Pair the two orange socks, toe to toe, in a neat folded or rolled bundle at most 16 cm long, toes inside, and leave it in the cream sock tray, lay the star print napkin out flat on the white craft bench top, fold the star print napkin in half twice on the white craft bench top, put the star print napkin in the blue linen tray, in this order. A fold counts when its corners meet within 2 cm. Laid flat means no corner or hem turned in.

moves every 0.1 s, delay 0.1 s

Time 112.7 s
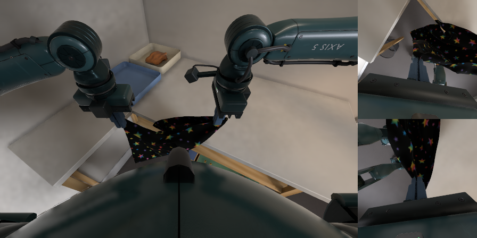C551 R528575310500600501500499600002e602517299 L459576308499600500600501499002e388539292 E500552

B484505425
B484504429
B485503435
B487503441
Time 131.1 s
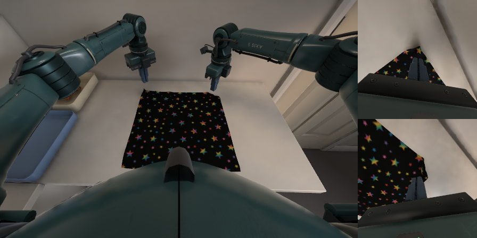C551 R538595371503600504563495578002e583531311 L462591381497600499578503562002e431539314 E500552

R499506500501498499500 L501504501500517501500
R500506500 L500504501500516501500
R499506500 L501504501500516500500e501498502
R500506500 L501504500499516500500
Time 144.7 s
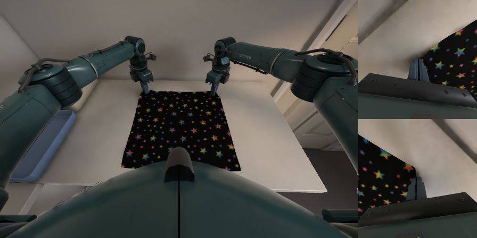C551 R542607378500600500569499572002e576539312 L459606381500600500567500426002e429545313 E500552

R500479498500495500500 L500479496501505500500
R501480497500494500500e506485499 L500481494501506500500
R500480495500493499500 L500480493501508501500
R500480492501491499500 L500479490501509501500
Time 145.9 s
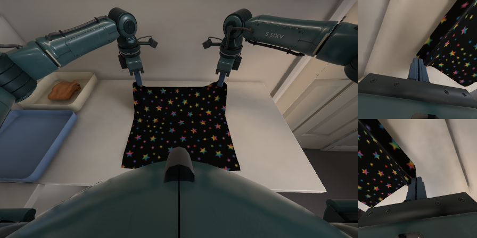C551 R543584365503600507537493593002e591525307 L459583367498600508533508406002e411537308 E500552

R500489485503489499500 L500491485502512500500e487494494
R499490484502489499500 L500492485502511501500
R499492483502490499500 L500493484503511501500
R500493484502490500500 L500494485503510500500
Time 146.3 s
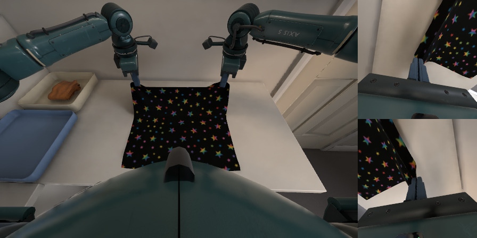C551 R543580359503599511522488597002e597523303 L459579361498599512517512402002e405534305 E500552

R501494486502491500500 L499495486502509500500
R501497491501495500500 L500497492501506501500
hold
L500501500
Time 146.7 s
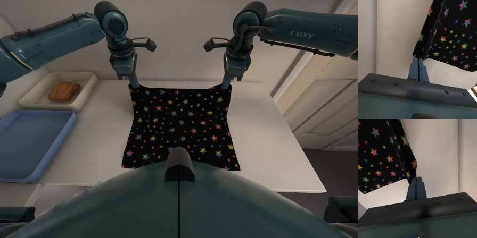C551 R543578354501599514512486598002e601522300 L459577356499599515506515401002e401534303 E500552

hold
hold
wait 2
R500501499500499499500
hold
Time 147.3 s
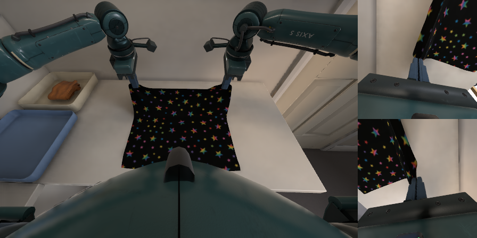C551 R543578354501599514512486598002e601522300 L459578356499599515506515401002e401534303 E500552

hold
hold
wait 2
B495500500
B483501500
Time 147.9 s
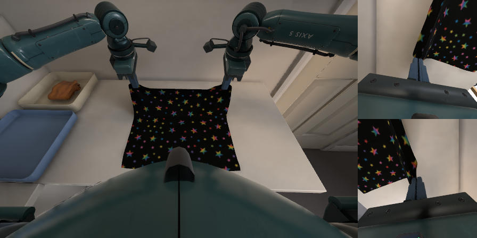C551 R543578353502599514511486598002e601522300 L459578356499599514506515401002e401534303 E500552

B467501500
R500498498501500500500 B454501500
B446501500
B445502500
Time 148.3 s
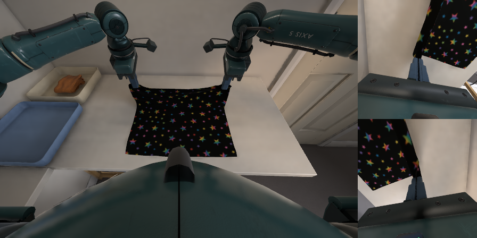C551 R543578353502599514511486598002e601522303 L459578356499599514506514401002e401534306 E500552

B451502500
B461501500
B477500500
hold
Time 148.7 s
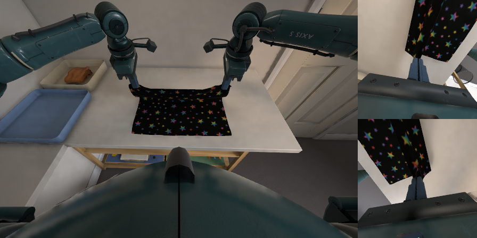C551 R543578354502599515511485598002e601522302 L459577356499599515506515401002e401534305 E500552

hold
hold
hold
hold
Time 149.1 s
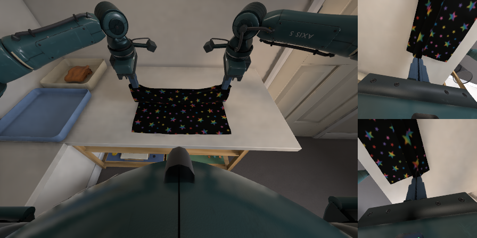C551 R543578354502599514511486598002e601522300 L459578356499599515506515401002e401534302 E500552

hold
hold
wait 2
R500500497502497500500 L500500498502503500500
R500501494504494500500 L500500495504506499500
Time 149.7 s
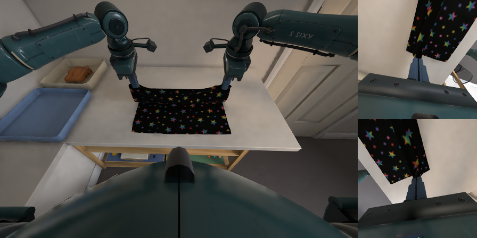C551 R543578353502599515511485598002e601522300 L459578356499599515506515401002e401534303 E500552

R501501493505493500500 L499501494504507499500
R500502494505493501500 L499501494504507500500
R501503494505493501500 L500502494505507499500
R500503493505492501500 L501503493505508499500
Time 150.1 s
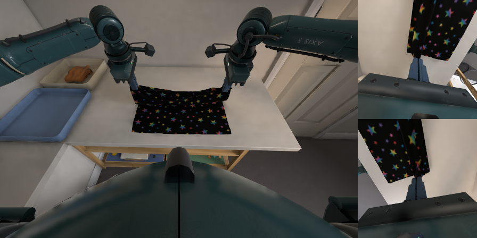C551 R543579351500598521502479598002e605522298 L459578354501598520497520402002e397535300 E500552

R500503492505492500500 L501503493505508499500
R500504492505492500500 L500503493505508499500
R501505492505493501500 L500504493505508499500
R500505491505492501500 L500504492505508499500
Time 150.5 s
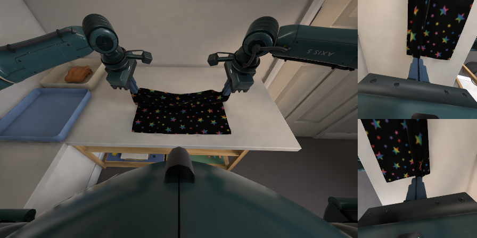C551 R543580347495596529490471595002e609524294 L459580350506596528485529405002e393536297 E500552

R500505491505492501500 L500504492505508499500
R500506491505492500500 L500504492505509499500
R500506490506492500500 L499505491505509499500
R500506490506492501500 L499505491505508499500
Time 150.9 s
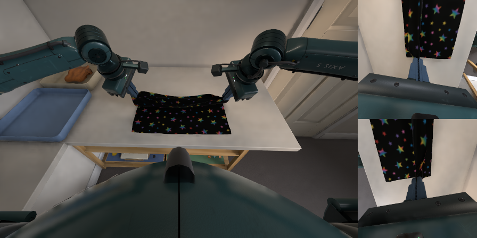C551 R543583344491593536479463591002e614526290 L459581347512593534473536411002e388538292 E500552

R500506491506492502500 L499505491505508499500
R500507492506492502500 L500506491505508499500
R500508491506492502500 L499507491506508498500
R500509490506492502500 L499509491506508497500
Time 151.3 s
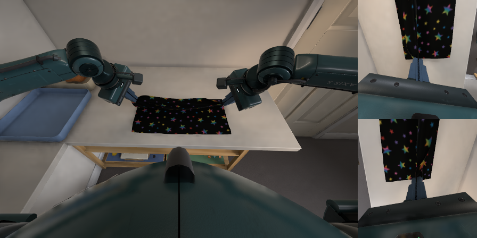C551 R543586340484589542470455584002e619528285 L459584343518590540464543417002e384540287 E500552

R500510490506492503500 L500511490506507496500
R500511490505492503500 L500512489506507496500
R500511490505493503500 L500512488506507497500
R500511490506493503500 L499512489506507497500
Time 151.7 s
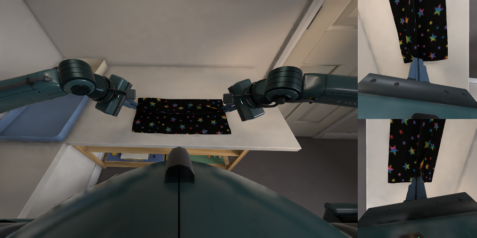C551 R543590336475585547462447576002e623532279 L459588339527585545458553426002e378542280 E500552

R500511491506493503500 L500512490506507496500
R500511491506493503500 L500512491506507496500
R500512492505494503500 L499512491506506496500
R500512492505494503500 L499511491505505497500
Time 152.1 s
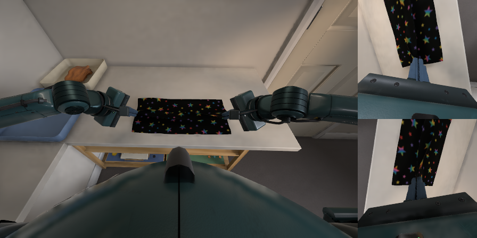C551 R543595332467579552458439567002e627535272 L459594334536579549454561436002e374544272 E500552

R500512493505495503500 L500512492505505496500
R500512493505496504500 L501512493505505496500
R500512493505496504500 L500512494504504496500
R501511494505496503500 L501511495504503497500
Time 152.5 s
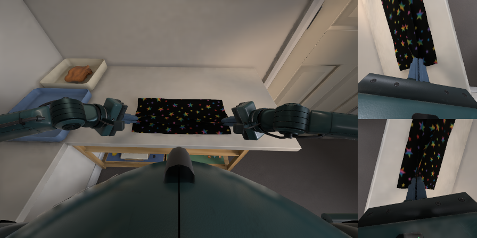C551 R543599329460574554457433560002e629538266 L459598331543574552453567443002e371545265 E500552

R500507496 L500507497503502498500
hold
R500500500
hold
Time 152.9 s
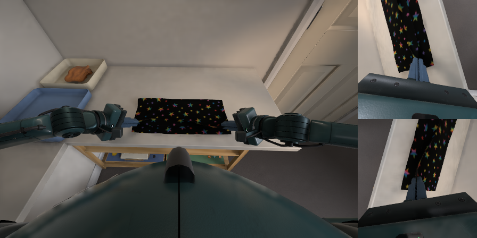C551 R543602327456570556456429555002e630540263 L459601330547570553454571447002e371546262 E500552

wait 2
R500500502 L500500501
hold
R500500502
hold
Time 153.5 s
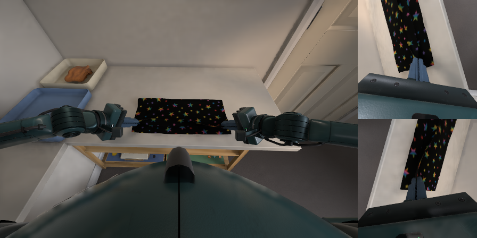C551 R543602328456570556456429555002e630540264 L459601330547570553454571447002e371546262 E500552

hold
hold
R501499500501498501500 L500499500501502499500
R501498500503496503500 L500499500502504498500
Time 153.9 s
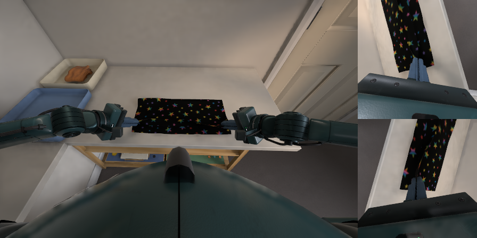C551 R543602328456570556456429555002e630540264 L459601330547570553454571447002e371546262 E500552

R501498499503495503500 L499499500503505497500
R501499499503495503500 L499499499503505496500
R501498500503496503500 L500499499502505496500
R500498500503496504500 L500499500503506497500
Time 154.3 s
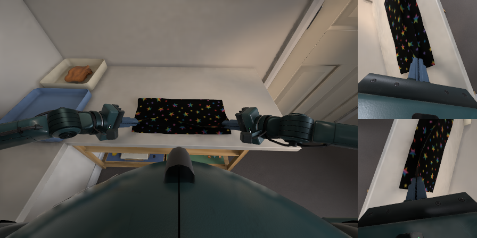C551 R544602328449566556456425549002e631539260 L459601330555566552454575454002e370545260 E500552

R500499499503495504500 L500499500503506497500
R500499499503494503500 L500499499503506496500
R501498499503495503500 L500498499503506496500
R501498499504495504500 L499499499503505496500
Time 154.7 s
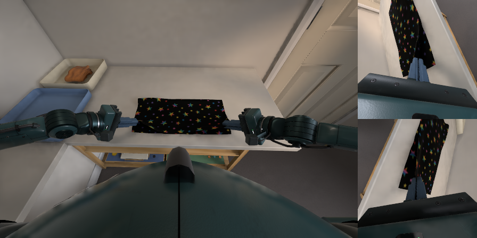C551 R544601328442560554456420542002e632539258 L459600330562560550454580461002e369544258 E500552

R500499499504495504500 L499499499503505496500
R500499500503495503500 L499498500503505496500
R500498499503495503500 L500498499503506497500
R500498499503495503500 L500498499503506497500
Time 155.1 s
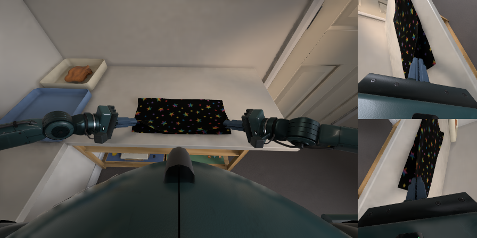C551 R544600327436555553458417536002e633538256 L458600329568555547456583467002e368542257 E500552

R500498499503495503500 L499499499503505497500
R500498500503496503500 L499499499503504497500e500500499
hold
R501500500
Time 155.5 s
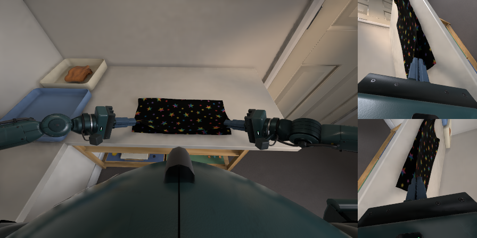C551 R544599327429549551460413529002e632534258 L458599329574550544457587474002e368542256 E500552

L501500500500501500500
L500500500
hold
hold
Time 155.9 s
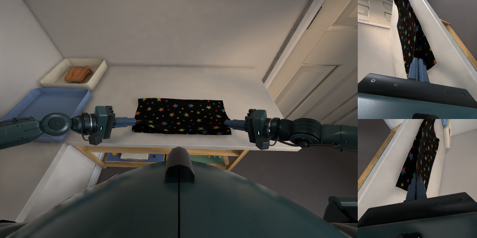C551 R544599327429549551460413529002e632533258 L458599329575550544457587475002e368542256 E500552

hold
hold
R499500499
hold
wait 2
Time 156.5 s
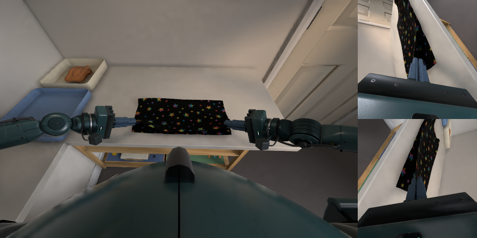C551 R544599327429549551460413529002e632533258 L458599329575550544457587475002e368542256 E500552

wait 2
R499502500499501499500 L500501500500499501500
R500504500 L500503501499498501500
R501505500499502498500 L500504501499498502500
R501503502499503498500 L500504501499498502500
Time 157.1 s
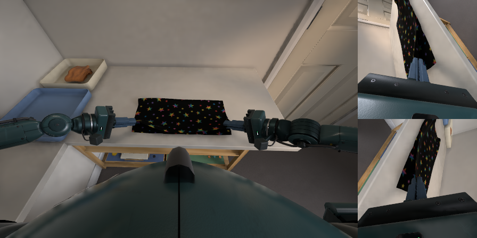C551 R544600327430551551459414530002e632535257 L458599329574551545457586474002e368542257 E500552

L501502500499498501500
L500501500
R500500500
hold
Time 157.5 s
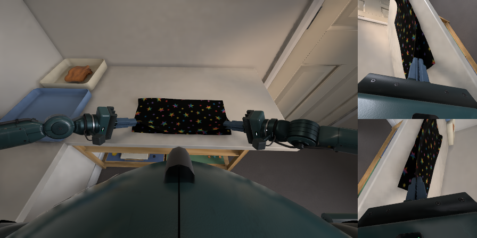C551 R544601327433552552458415532002e633538256 L458600330572552546456585471002e368541258 E500552

hold
R500500500500500500514 L500500500500500500512
R500500500500500500512
hold
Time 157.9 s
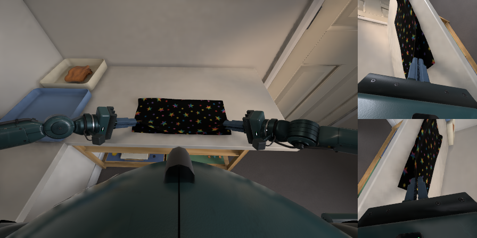C551 R544601327433552552459415532010e633538256 L458600330572553546456585471007e368541258 E500552

hold
hold
hold
R504499497 L496499497
R508498494 L492497495
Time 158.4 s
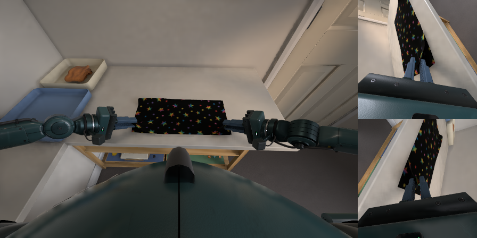C551 R544601327432552552458415532014e633538256 L458600329572552546456585471014e368541258 E500552

R510497492 L490497493
R510497492 L489497493
R510496493 L489496493
R509495493 L489494493
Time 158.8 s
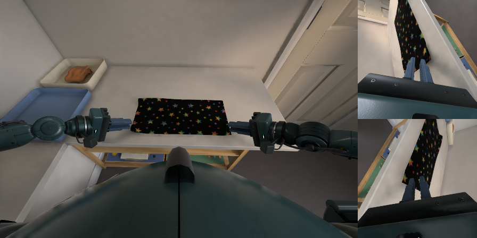C551 R548600324433552552459415532014e634535251 L453599327572553546456585471014e367540252 E500552

R509493493 L490493493
R509492493 L491492494
R508491494 L492491494
R507491494 L493491495
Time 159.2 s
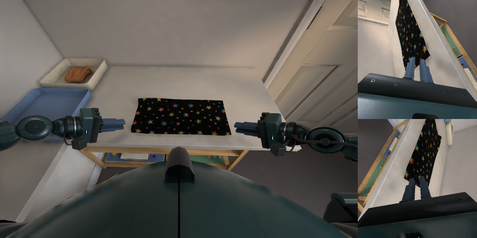C551 R552597321433552552459415532014e635535243 L449596324572553546456585471014e366537246 E500552

R506491494 L494490497
R504491495 L495491497
R502494497 L497495498
L499498500
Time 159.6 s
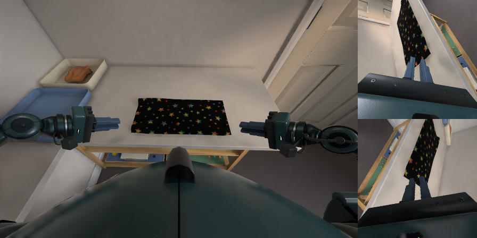C551 R555593319433552552459415532014e635537235 L447592322572553546456585471014e365535242 E500552

hold
hold
hold
R502498503496503497518 L501498503497497502516
R503496506493507495500 L502496506495494505500
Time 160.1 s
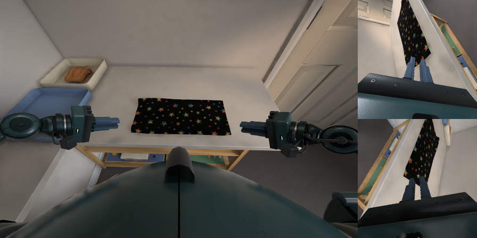C551 R555593319432552552459415532014e635538234 L447592322572553546456585471014e365535241 E500552

R503494508492509494500 L502495508494493506500
R504494508492510494500 L502495508493492506500
R503494508491510494500 L503494507493492506500
R503494508491510494500 L504494506493491506500
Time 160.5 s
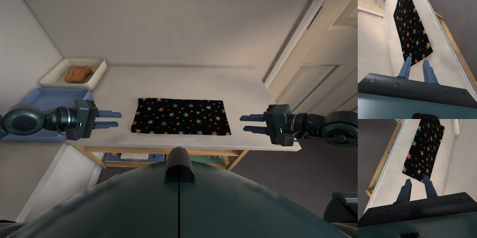C551 R556591321443563553456423546032e635536238 L447590325563562547453579460030e366536245 E500552

R503493508491510494500 L505494505493491506500
R503494508491510494500 L506495505493491506500
R502494507491511494500e497493525 L507495504493491506500
R502495507491511493500 L508496503493491506500e506500525
